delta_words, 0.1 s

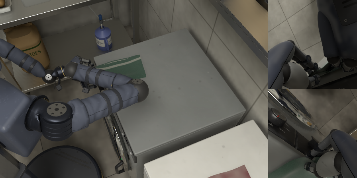R -194 1124 783, 71 51 49, -51 85 -15, 0, tips 15 34 125, 23 49 125, 8 49 126, -10 40 62, -21 39 56. L -238 1111 866, 82 53 23, -46 83 -31, 0, tips 14 -31 123, 23 -45 124, 5 -45 125, -10 -43 56, -22 -42 51. Camera 1136, -2 84 55, 100 2 0

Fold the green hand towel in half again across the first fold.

R right 0t502520493i498493497m497491495r500500497l501500499 L right 0t502490498i498504499m500506497r500500500l500500500
